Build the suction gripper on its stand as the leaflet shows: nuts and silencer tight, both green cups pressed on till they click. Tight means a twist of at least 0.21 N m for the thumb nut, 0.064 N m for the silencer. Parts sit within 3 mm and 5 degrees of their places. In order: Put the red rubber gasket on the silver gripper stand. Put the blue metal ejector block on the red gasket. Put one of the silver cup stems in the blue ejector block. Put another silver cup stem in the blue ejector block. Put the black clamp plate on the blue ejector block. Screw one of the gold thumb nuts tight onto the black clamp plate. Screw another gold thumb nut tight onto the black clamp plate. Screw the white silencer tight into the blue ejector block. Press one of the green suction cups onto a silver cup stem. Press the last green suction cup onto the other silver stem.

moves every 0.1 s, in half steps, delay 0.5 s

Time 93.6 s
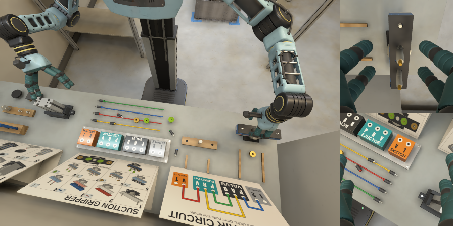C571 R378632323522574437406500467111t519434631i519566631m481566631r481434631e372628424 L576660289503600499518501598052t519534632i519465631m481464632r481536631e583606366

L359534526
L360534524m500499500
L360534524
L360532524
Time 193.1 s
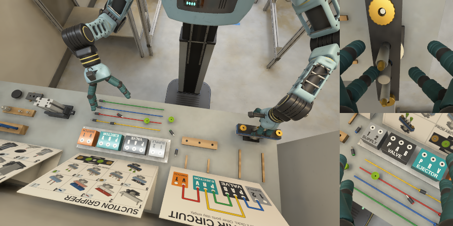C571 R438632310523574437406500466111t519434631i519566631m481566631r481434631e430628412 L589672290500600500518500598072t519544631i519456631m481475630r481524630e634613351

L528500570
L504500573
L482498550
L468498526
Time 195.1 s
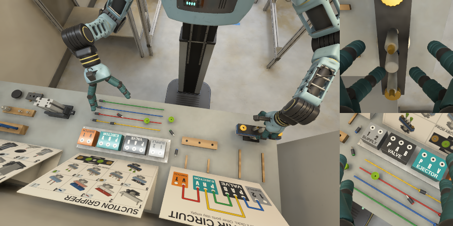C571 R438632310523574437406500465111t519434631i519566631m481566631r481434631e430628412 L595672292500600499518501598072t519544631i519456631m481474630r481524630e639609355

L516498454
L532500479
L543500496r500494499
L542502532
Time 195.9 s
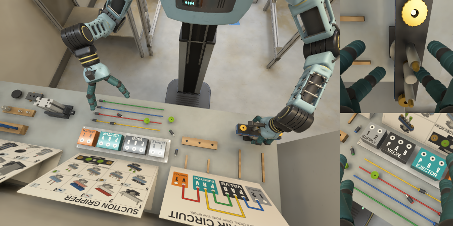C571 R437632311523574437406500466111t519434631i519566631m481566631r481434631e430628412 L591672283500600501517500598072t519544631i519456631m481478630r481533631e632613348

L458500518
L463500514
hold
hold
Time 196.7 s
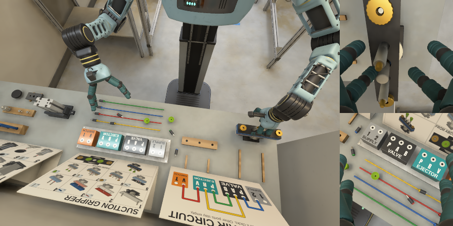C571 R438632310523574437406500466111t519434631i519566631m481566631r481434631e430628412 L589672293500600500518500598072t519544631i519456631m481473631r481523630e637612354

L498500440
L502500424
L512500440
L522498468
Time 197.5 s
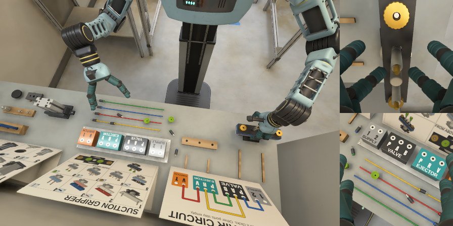C571 R438632310523574437406500466111t519434631i519566631m481566631r481434631e430628412 L589672284499600501518499598072t519544631i519456631m481480629r481528630e632614348

L508498561r500496499
L495498552
L480498532
L472500519
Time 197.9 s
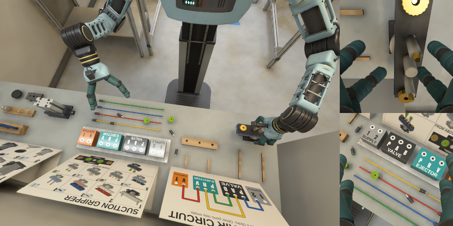C571 R438632311523574437406500465111t519434631i519566631m481566631r481434631e430628412 L593672283500600500518500598072t519544631i519456631m481480629r481529630e634612349

L465502515
L461502501
L466500475
L478498452
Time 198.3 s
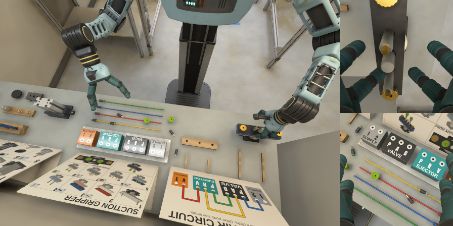C571 R438632311523574437406500465111t519434631i519566631m481566631r481434631e430628412 L595672291500600499518501598072t519544631i519456631m481476630r481523629e639610355

L492498443
L507500454
L520500472
L528498486
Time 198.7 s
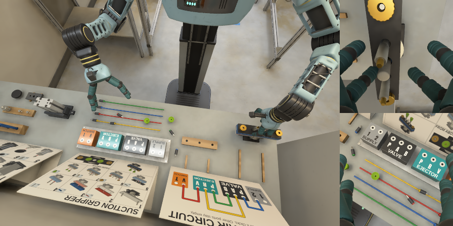C571 R438632310523574437406500466111t519434631i519566631m481566631r481434631e430628412 L589672291500600500518500598072t519544631i519456631m481475630r481523629e636612353

L535500489
L537500504
L531502531
L520500552
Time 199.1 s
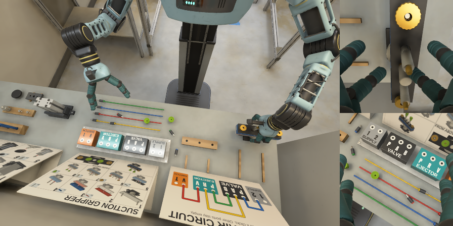C571 R438632310523574437406500466111t519434631i519566631m481566631r481434631e430628412 L588672284499600501518499598072t519544631i519456631m481479629r481527630e631614348

L507498563
L495496552
L482498533
L473500517
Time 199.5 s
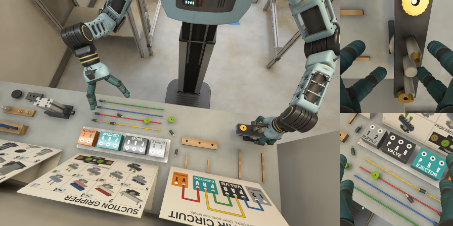C571 R438632311523574437406500465111t519434631i519566631m481566631r481434631e430628412 L593672283500600500518500598072t519544631i519456631m481480629r481529630e634613350

L465502515
L461500501
L466500475
L478498452
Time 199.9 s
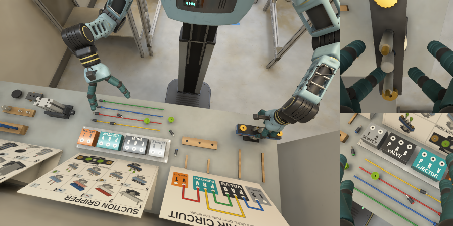C571 R438632311523574437406500465111t519434631i519566631m481566631r481434631e430628412 L595672292500600499518501598072t519544631i519456631m481475630r481523629e639610355

L492500443m500505499
L507502454
L518500471
L528498486
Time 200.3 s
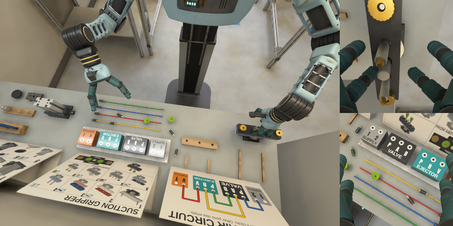C571 R438632310523574437406500466111t519434631i519566631m481566631r481434631e430628412 L589672291500600500518500598072t519544631i519456631m481475630r481523629e636613353

L535498489
L537500504
L532500529
L522500553
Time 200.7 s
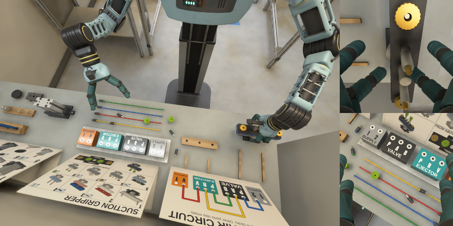C571 R438632310523574437406500466111t519434631i519566631m481566631r481434631e430628412 L588672284499600501518499598072t519544631i519456631m481480629r481527630e631615348

L508498561
L494498554r500498499
L482498533
L473500520
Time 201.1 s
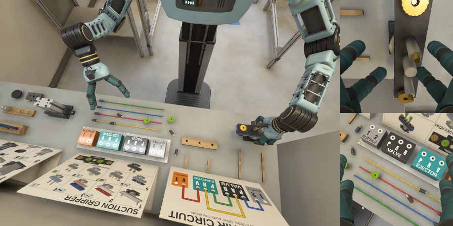C571 R438632310523574437406500465111t519434631i519566631m481566631r481434631e430628412 L594672284500600500517500598072t519544631i519456631m481480629r481527630e634613350

L465500515
L461500501
L463500476
L476498453
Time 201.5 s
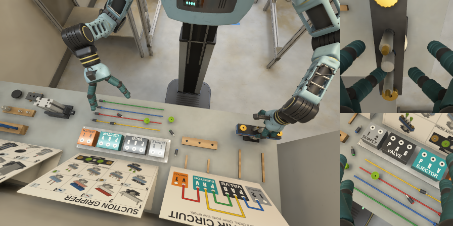C571 R438632311523574437406500465111t519434631i519566631m481566631r481434631e430628412 L595672292500600499518501598072t519544631i519456631m481475630r481523629e639610355

L490498442
L507502454
L519500469
L529498484
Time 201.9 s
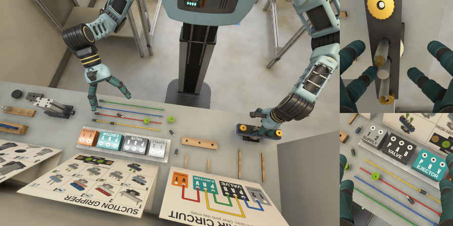C571 R438632310523574437406500466111t519434631i519566631m481566631r481434631e430628412 L590672292500600500518500598072t519544631i519456631m481472631r481522629e636613353

L536500488
L544502503
L546502529
L529502552e544472537
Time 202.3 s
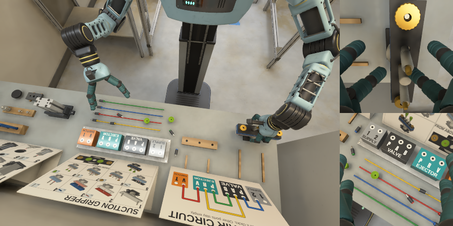C571 R438632310523574437406500466111t519434631i519566631m481566631r481434631e430628412 L588672284499600501518499598072t519544631i519456631m481480629r481528629e631615348

L510498562
L490496552
L477496533
L472498519m500502499
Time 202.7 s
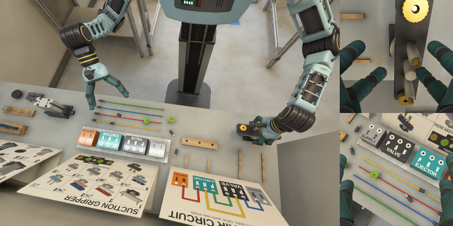C571 R437632311523574437406500465111t519434631i519566631m481566631r481434631e430628412 L592672283500600500517500599072t519544631i519456631m481480629r481531630e634613350

L465500515
L456500501
L452500476
L453500456
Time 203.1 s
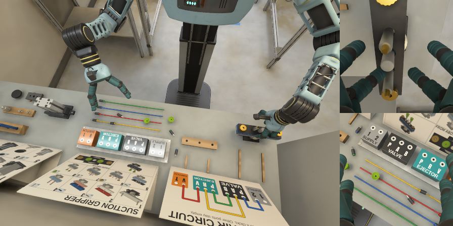C571 R438632310523574437406500465111t519434631i519566631m481566631r481434631e430628412 L595672292500600499518501598072t519544631i519456631m481476630r481523629e639609355

L477498446
L504498454
L524500472
L533500486
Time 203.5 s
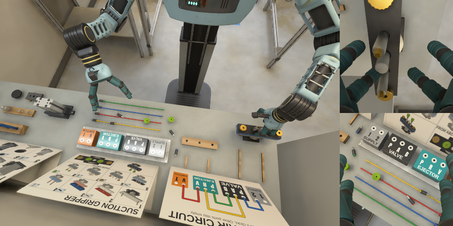C571 R440631310523574437406500465111t519434631i519566631m481566631r481434631e431628412 L593672291500600499516501599072t519544631i519456631m481472630r481523629e636612353

L540500490
L546502504
L552502530
L553502540
